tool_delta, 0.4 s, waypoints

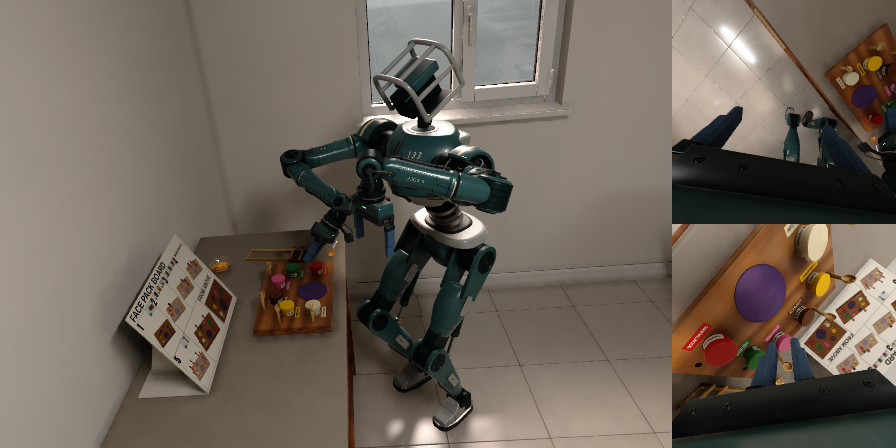R -167 889 1428, -61 74 -29, -28 -55 -79, 20. L 38 666 1122, 0 100 0, -56 0 83, 110. Base. Camera 1017, -4 47 88, 100 9 0

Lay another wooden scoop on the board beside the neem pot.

R500500500 L500500500 B468449514
